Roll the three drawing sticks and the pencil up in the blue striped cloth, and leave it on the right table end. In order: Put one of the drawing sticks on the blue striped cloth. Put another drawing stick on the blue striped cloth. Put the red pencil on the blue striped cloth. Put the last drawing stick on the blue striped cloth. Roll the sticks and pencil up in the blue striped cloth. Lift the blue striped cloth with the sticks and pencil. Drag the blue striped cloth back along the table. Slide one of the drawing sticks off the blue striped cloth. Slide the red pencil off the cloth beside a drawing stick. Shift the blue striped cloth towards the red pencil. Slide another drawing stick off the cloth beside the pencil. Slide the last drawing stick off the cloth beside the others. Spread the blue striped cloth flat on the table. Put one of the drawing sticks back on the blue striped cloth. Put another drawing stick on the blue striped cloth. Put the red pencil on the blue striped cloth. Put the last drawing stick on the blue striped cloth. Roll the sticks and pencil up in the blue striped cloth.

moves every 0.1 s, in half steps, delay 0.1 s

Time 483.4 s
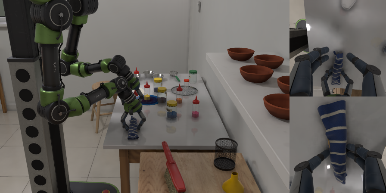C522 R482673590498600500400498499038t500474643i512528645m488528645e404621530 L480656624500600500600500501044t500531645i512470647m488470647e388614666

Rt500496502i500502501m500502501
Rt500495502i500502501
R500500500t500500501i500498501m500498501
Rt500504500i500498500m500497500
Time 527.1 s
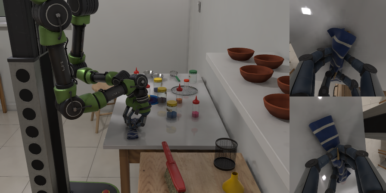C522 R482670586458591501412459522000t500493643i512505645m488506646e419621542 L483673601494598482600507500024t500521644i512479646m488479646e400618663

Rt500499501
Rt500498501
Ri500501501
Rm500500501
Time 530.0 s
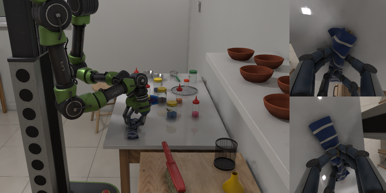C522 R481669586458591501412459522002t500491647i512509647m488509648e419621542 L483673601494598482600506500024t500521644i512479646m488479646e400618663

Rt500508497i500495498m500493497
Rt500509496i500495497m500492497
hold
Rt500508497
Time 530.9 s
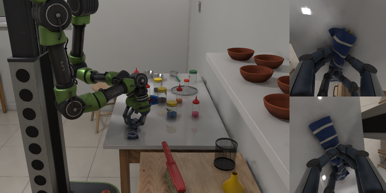C522 R481669586458591501412459522000t500492646i512508647m488509647e419621542 L483673601494598482600506500024t500521644i512479646m488479646e400618663

hold
hold
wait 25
R497498497
R498498494
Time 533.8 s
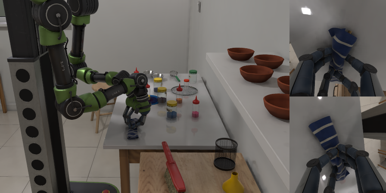C522 R481669586458591501412459522000t500492646i512508647m488509647e419621542 L483673601494598482600506500024t500521644i512479646m488479646e400618663

R497498490
R497498487502502499500
R496498485
R496498485
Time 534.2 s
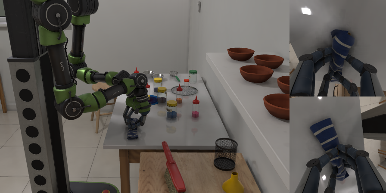C522 R481668585458591501412459523000t500492646i512508647m488509647e418621541 L483673601494598482600507500024t500521644i512479646m488479646e400618663

R496496485
R497496487m500497499
R497498487502500499500
R496498485
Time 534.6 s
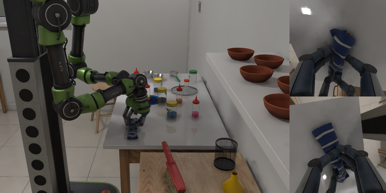C522 R481668583458591502412459523000t500496644i512506645m488505646e416621540 L483673601494598482600506500024t500521644i512479646m488479646e400618663

R496498485
R496498485
R496498485
R496498485503500500500
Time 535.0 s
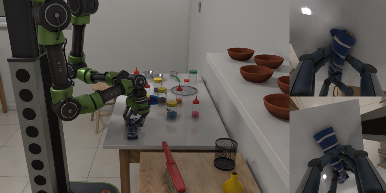C522 R481668580459591503412459523000t500496644i512506645m488505646e415621539 L483673601494598482600506500024t500521644i512479646m488479646e400618663

R497498487
R498498488
R498498491
R496498493
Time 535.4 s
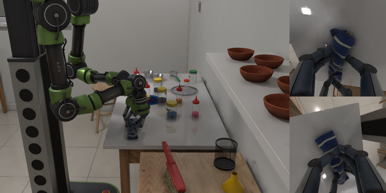C522 R480668578458591504412459522000t500496644i512506645m488505646e413621538 L483673601494598482600506500024t500521644i512479646m488479646e400618663

hold
hold
hold
hold
hold
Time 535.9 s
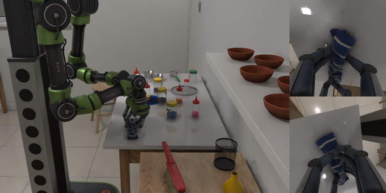C522 R480668577458591504412459522000t500496644i512506645m488505646e413621538 L483673601494598482600506500024t500521644i512479646m488479646e400618663

hold
hold
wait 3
R497500497
R498500494
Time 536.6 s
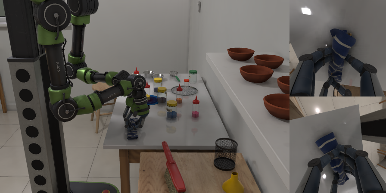C522 R480668577458591504412459522000t500496644i512506645m488505646e413621538 L483673601494598482600507500024t500521644i512479646m488479646e400618663

R494502489
R493502488
R491502486
R493502488
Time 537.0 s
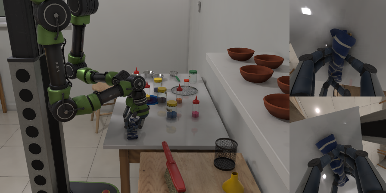C522 R479668576458591504412459522000t500496644i512506645m488505646e412621537 L483673601494598482600507500024t500521644i512479646m488479646e400618663

R494502489
R495502491
R498502494
hold
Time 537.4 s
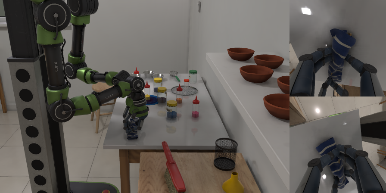C522 R479668574458591504412459522000t500496644i512506645m488505646e410621537 L483673601494598482600506500024t500521644i512479646m488479646e400618663

hold
hold
hold
hold
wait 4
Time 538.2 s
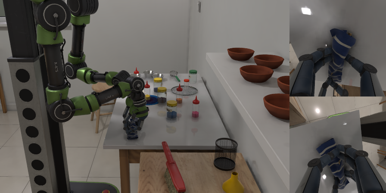C522 R479669573458591504412459522000t500496644i512506645m488505646e410621537 L483673601494598482600506500024t500521644i512479646m488479646e400618663

hold
hold
hold
hold
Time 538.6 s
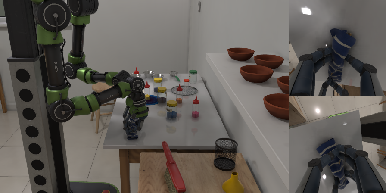C522 R479669573458591504412459522000t500496644i512506645m488505646e410621537 L483673601494598482600506500024t500521644i512479646m488479646e400618663

hold
hold
hold
hold
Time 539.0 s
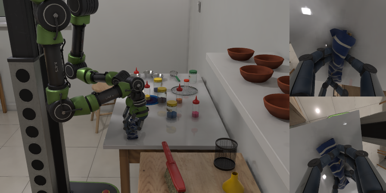C522 R479669573458591504412459522000t500496644i512506645m488505646e410621537 L483673601494598482600506500024t500521644i512479646m488479646e400618663

hold
hold
hold
hold
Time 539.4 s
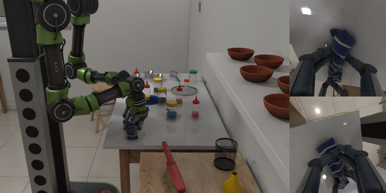C522 R479669573458591504412459522000t500496644i512506645m488505646e410621537 L483673601494598482600506500024t500521644i512479646m488479646e400618663

hold
R496500501
R494502502
R492502506
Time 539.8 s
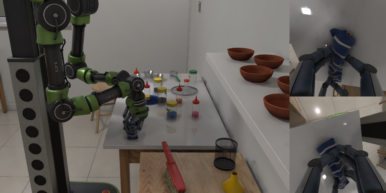C522 R479669573458591504412459522000t500496644i512506645m488505646e410621537 L483673601494598482600507500024t500521644i512479646m488479646e400618663

R494502508
R495502509
R498502510
R500502510
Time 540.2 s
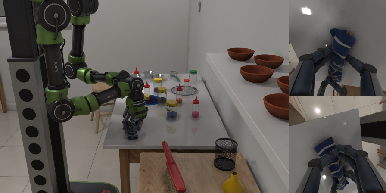C522 R478669575458591504412459522000t500496644i512506645m488505646e410621536 L483673601494598482600506500024t500521644i512479646m488479646e400618663

R502500512
R502500512
R502500512
R502500512
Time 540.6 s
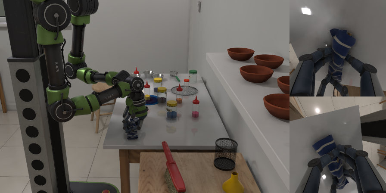C522 R478670577458591504412459522000t500496644i512506645m488505646e411621537 L483673601494598482600507500024t500521644i512479646m488479646e400618663

R502500512
R502500512
R502500512
R502498512
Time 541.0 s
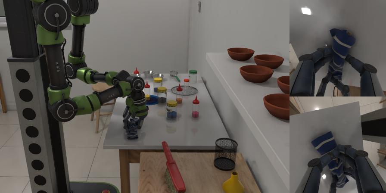C522 R479670579458591504412459522000t500496644i512506645m488505646e412621538 L483673601494598482600506500024t500521644i512479646m488479646e400618663

R502498512
R502500512
R502500512
R502500512
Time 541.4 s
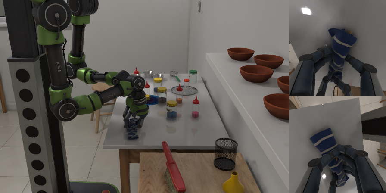C522 R479670581458591504412459522000t500497644i512506645m488504646e413621538 L483673601494598482600507500024t500521644i512479646m488479646e400618663

R502500512
R502500512
R500500510
R500500510t500501500i500498500m500499500
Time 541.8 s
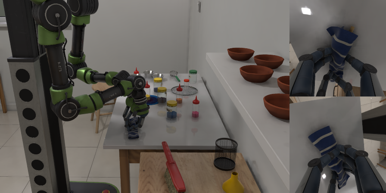C522 R480670583458591504412459522000t500497644i512506645m488504646e415621539 L483673601494598482600507500024t500521644i512479646m488479646e400618663

R500500510i500499500
R502500509
hold
hold
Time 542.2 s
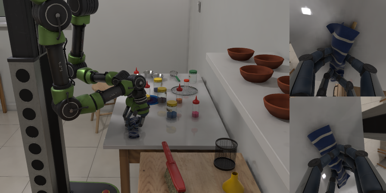C522 R480670584458591504412459522000t500496645i512506646m488504646e416621540 L483673601494598482600506500024t500521644i512479646m488479646e400618663

hold
hold
hold
hold
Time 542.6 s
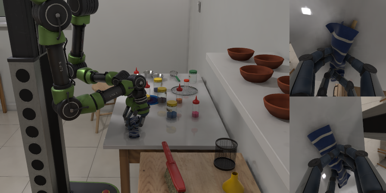C522 R480670585458591504412459522000t500496645i512506646m488504646e416621540 L483673601494598482600506500024t500521644i512479646m488479646e400618663

hold
hold
hold
hold
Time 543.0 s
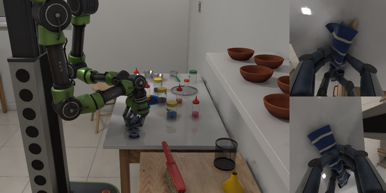C522 R480670585458591504412459522000t500496645i512506646m488504646e416621540 L483673601494598482600506500024t500521644i512479646m488479646e400618663

hold
hold
hold
hold
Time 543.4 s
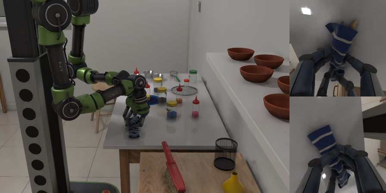C522 R480670585458591504412459522000t500496645i512506646m488504646e416621540 L483673601494598482600506500024t500521644i512479646m488479646e400618663

Ri500498499
Rm500498499
hold
Rt500502499
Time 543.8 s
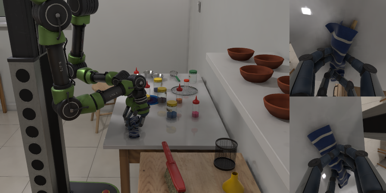C522 R480670585458591504412459522000t500496645i512506646m488504646e416621540 L483673601494598482600506500024t500521644i512479646m488479646e400618663

hold
hold
hold
hold
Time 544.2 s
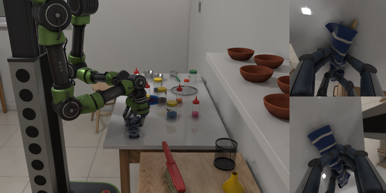C522 R480670585458591504412459522000t500496645i512506646m488504646e416621540 L483673601494598482600506500024t500521644i512479646m488479646e400618663

Ri500497499m500498499
hold
hold
hold
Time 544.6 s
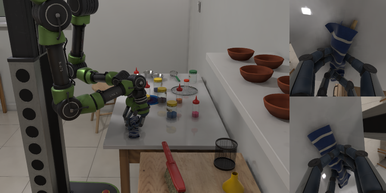C522 R480670585458591504412459522000t500496645i512505646m488504646e416621540 L483673601494598482600506500024t500521644i512479646m488479646e400618663

Rt500503499
hold
hold
Rm500497499
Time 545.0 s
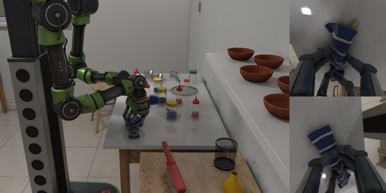C522 R480670585458591504412459522000t500497645i512505646m488504646e416621540 L483673601494598482600506500024t500521644i512479646m488479646e400618663

hold
hold
Ri500497499
Rt500503498
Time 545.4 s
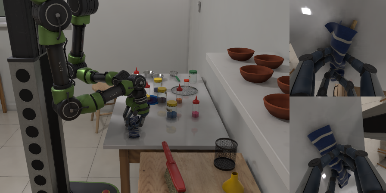C522 R480670585458591504412459522000t500497645i512505646m488504646e416621540 L483673601494598482600507500024t500521644i512479646m488479646e400618663

hold
hold
hold
hold
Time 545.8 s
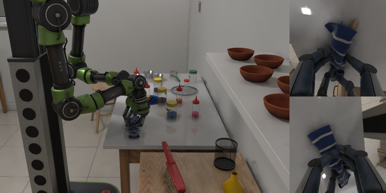C522 R480670585458591504412459522000t500497644i512505646m488504646e416621540 L483673601494598482600507500024t500521644i512479646m488479646e400618663

hold
hold
hold
hold
